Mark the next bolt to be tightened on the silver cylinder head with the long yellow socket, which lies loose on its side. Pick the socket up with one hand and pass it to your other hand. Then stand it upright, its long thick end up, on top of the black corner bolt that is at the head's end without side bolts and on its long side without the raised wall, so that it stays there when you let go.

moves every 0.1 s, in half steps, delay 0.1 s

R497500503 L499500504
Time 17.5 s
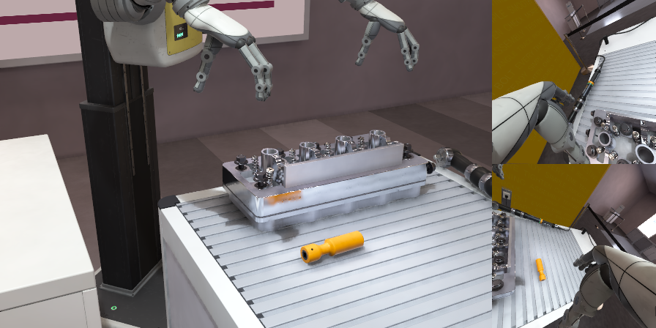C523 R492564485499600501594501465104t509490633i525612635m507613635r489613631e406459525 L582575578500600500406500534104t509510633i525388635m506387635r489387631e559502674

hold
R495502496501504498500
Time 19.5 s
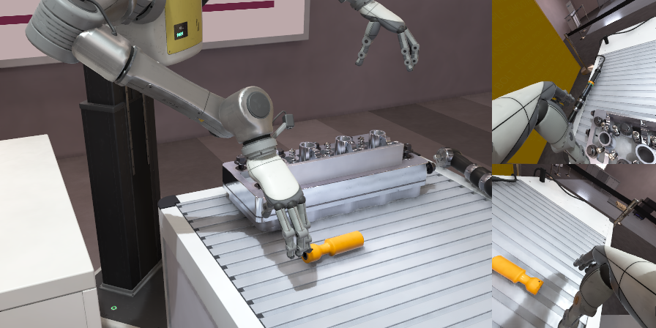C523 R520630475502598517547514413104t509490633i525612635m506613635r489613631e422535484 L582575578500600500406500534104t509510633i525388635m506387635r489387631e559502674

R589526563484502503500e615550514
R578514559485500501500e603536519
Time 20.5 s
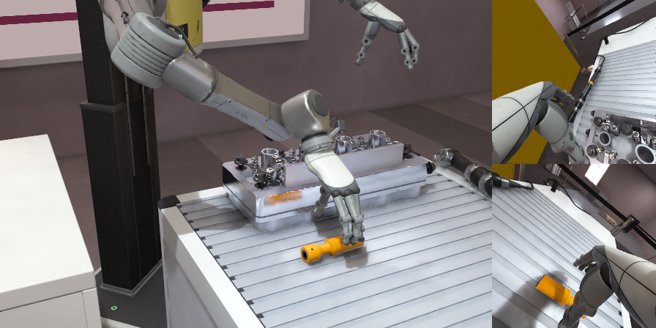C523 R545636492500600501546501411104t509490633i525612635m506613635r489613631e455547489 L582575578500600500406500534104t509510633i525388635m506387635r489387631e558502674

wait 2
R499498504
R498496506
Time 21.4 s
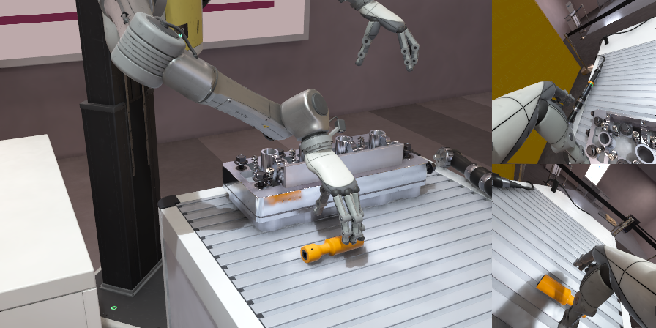C523 R545636492500600501546501411104t509490633i525612635m506613635r489613631e455547489 L582575578500600500406500534104t509510633i525388635m506387635r489387631e558502674

R497514503498502499500t501509500i500491500m500490500r500491500
R499520504t502510500i500490500m500490500r500490500e516514507
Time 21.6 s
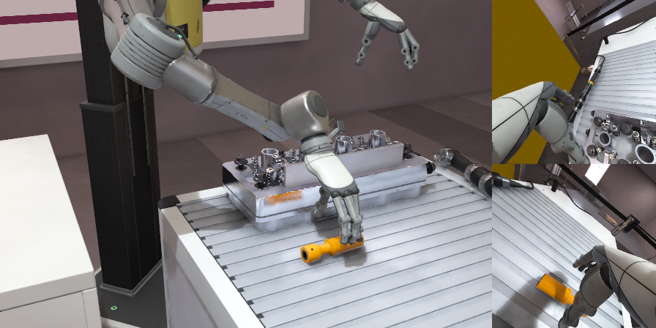C523 R545637492500600501546501411097t509495634i525607636m506608635r489608631e455548489 L582575578500600500406500534104t509510633i525388635m506387635r489387631e558502674

R498526506t502509499i500491499m500490500r500490500
R499530504t502509500i500491500m500489500r500489500
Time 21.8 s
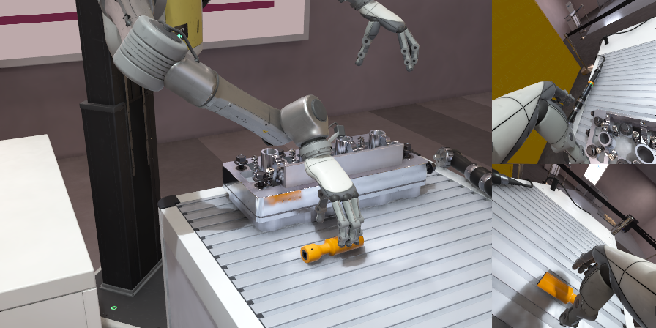C523 R545639492500600500545500411084t511501634i525601636m506601635r489602631e456549489 L582575578500600500406500534104t509510633i525388635m506387635r489387631e558502674

R497532503t502510500i500490500m500489500r500489500
R497530503t501506500i500495500m500495500r500495500
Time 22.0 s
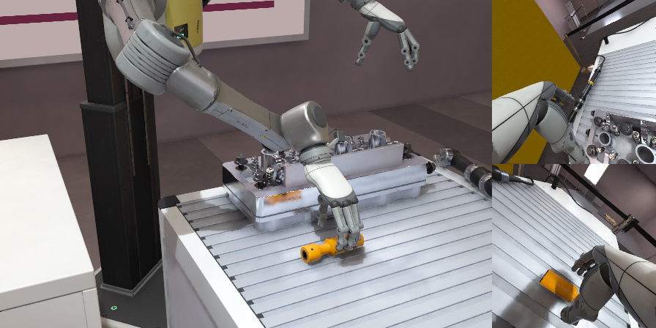C523 R545643492500600501545501411072t511507634i525595635m506594635r489595631e457550490 L582575578500600500406500534104t509510633i525388635m506387635r489387631e558502674

R499526504t501504500i500496500m500495500r500495500
R499522504t501504500i500495500m500495500r500495500
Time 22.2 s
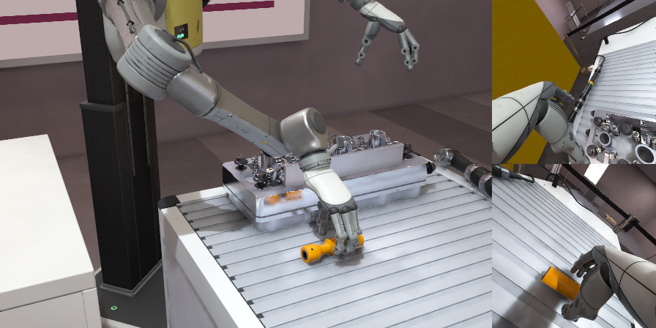C523 R545646492500600501545501411063t512511634i525591636m506590635r489591631e457553490 L582575578500600500406500534104t509510633i525388635m506387635r489387631e558502674

R499516504t501504500
R499508502t501504500i500495500m500495500r500495500
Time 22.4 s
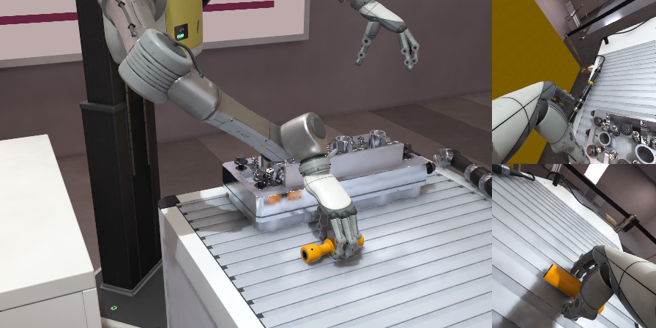C523 R545649493500600501545501411058t513513634i525588636m506587635r489587631e458555491 L582575578500600500406500534104t509510633i525388635m506387635r489387631e558502674

R499502502t501504500i500495500m500495500r500495500
Rt501504501i500495500m500495500r500495500
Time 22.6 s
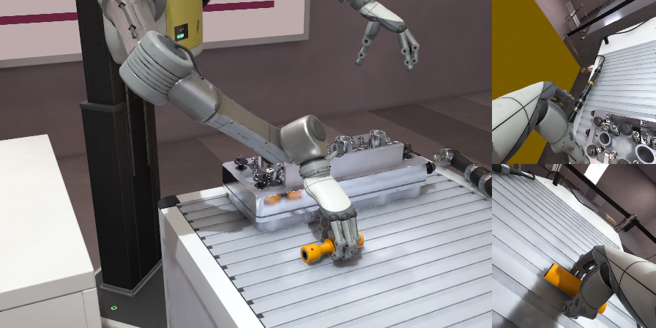C523 R545649492500600501545501411053t513516634i525585636m506584635r489585631e458555491 L582575578500600500406500534104t509510633i525388635m506387635r489387631e558502674

Ri500495500m500495500r500495500
Rt501504500i500494500m500495500r500495500
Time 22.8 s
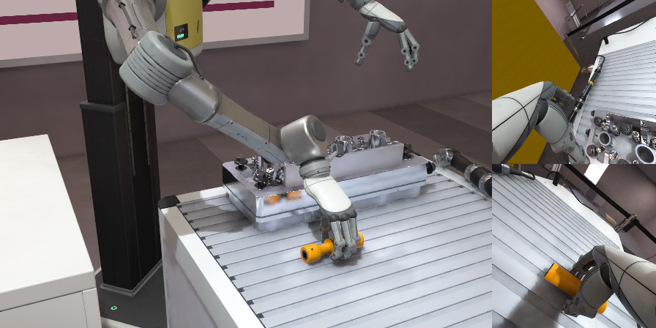C523 R545649492500600501545501411047t513518634i525582636m506581635r489581631e458556491 L582575578500600500406500534104t509510633i525388635m506387635r489387631e558502674

Rt501505500i500494500m500495500r500495500
Rt501505500i500494500m500495500r500495500
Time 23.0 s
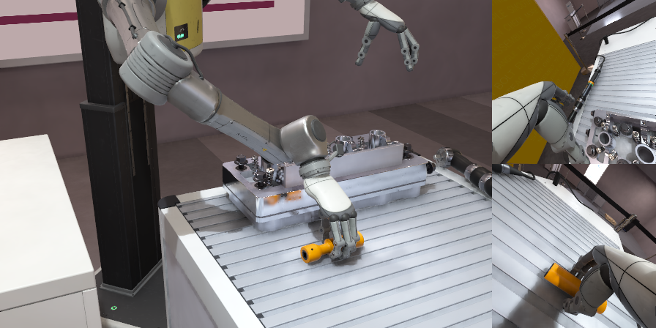C523 R545649492500600501545500411042t514520634i525578636m506578635r489578631e458556491 L582575578500600500406500534104t509510633i525388635m506387635r489387631e558502674

Rt501504500i500494500m500495500r500495500
Rt500500499i500494500m500495500r500495500
